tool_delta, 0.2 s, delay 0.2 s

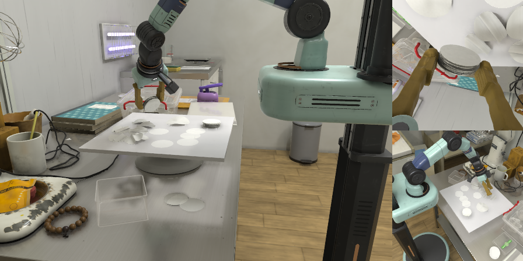R -135 186 881, -13 80 59, -83 24 -50, 52. Camera 362, 0 31 95, 100 0 0

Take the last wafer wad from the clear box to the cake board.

R444455567505480543499
